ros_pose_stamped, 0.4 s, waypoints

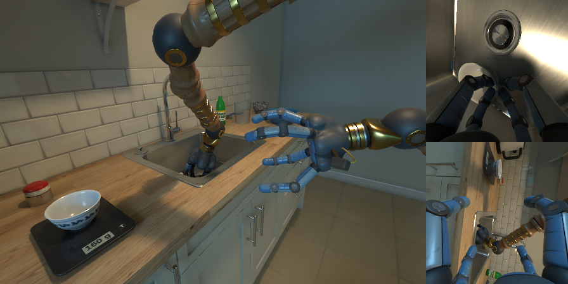R 233 431 1077, 39 89 -24, 69 -11 72, 160, tips 0 -90 179, 90 0 179, 0 90 179, -90 0 179. L 616 612 788, 16 38 -91, 41 -87 -29, 17, tips 0 19 178, 18 0 178, 1 -17 178, -18 0 178. Camera -208 597 1271, 94 -10 -34, -12 -99 -5
right_pose: {position: {x: 0.2326, y: 0.4310, z: 1.0774}, orientation: {x: -0.431, y: -0.660, z: -0.608, w: 0.098}}
right_gripper: {position: 0.1597}
right_thumb: {thumb_x: 0.0000, thumb_y: -0.0898, thumb_z: 0.1790}
right_index: {index_x: 0.0895, index_y: 0.0000, index_z: 0.1789}
right_middle: {middle_x: 0.0000, middle_y: 0.0896, middle_z: 0.1789}
right_ring: {ring_x: -0.0900, ring_y: 0.0002, ring_z: 0.1788}
left_pose: {position: {x: 0.6156, y: 0.6123, z: 0.7881}, orientation: {x: -0.959, y: -0.191, z: -0.116, w: 0.174}}
left_gripper: {position: 0.0166}
left_thumb: {thumb_x: 0.0000, thumb_y: 0.0189, thumb_z: 0.1778}
left_index: {index_x: 0.0181, index_y: -0.0002, index_z: 0.1784}
left_middle: {middle_x: 0.0013, middle_y: -0.0173, middle_z: 0.1781}
left_ring: {ring_x: -0.0177, ring_y: 0.0002, ring_z: 0.1778}

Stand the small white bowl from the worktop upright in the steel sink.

right_pose: {position: {x: 0.2323, y: 0.4309, z: 1.0775}, orientation: {x: -0.431, y: -0.660, z: -0.608, w: 0.098}}
right_gripper: {position: 0.1602}
right_thumb: {thumb_x: 0.0000, thumb_y: -0.0902, thumb_z: 0.1790}
right_index: {index_x: 0.0892, index_y: 0.0000, index_z: 0.1792}
right_middle: {middle_x: 0.0000, middle_y: 0.0892, middle_z: 0.1792}
right_ring: {ring_x: -0.0897, ring_y: 0.0002, ring_z: 0.1788}
left_pose: {position: {x: 0.6155, y: 0.6122, z: 0.7886}, orientation: {x: -0.959, y: -0.191, z: -0.116, w: 0.174}}
left_gripper: {position: 0.0445}
left_thumb: {thumb_x: 0.0000, thumb_y: 0.0320, thumb_z: 0.1786}
left_index: {index_x: 0.0320, index_y: 0.0000, index_z: 0.1786}
left_middle: {middle_x: -0.0001, middle_y: -0.0324, middle_z: 0.1789}
left_ring: {ring_x: -0.0318, ring_y: 0.0003, ring_z: 0.1791}
